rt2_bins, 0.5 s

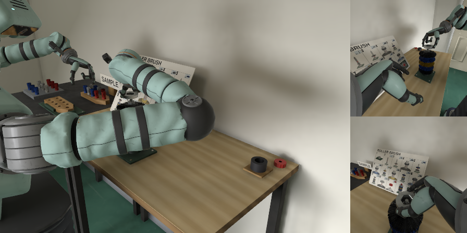R 488 8 227, -3 64 -77, 100 4 0, 30, tips 13 11 105, 13 68 106, 6 38 52. L 443 251 221, -36 -53 -77, -83 55 0, 41, tips 12 -2 104, 12 -76 106, 5 -37 62. Base. Camera -31 -766 537, 63 67 -39, 73 -68 0

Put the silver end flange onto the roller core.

0 129 128 118 128 128 128 208 128 128 128 128 128 128 128 128 128 128 128 128 128 128 128 124 128 128 128 128 128 128 128 128 128 128 128 128
